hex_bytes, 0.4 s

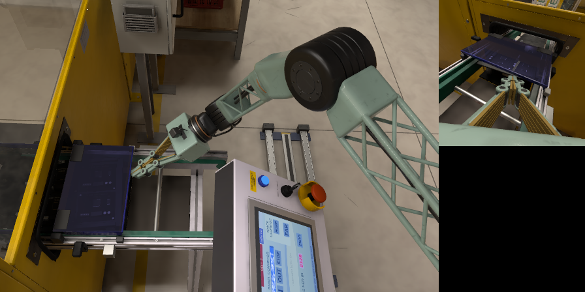R -173 1051 581, -75 59 -30, -36 1 93, 0. Camera 1171, 7 83 55, 100 -8 0

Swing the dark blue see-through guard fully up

A8781E7DB75770E87BFFF
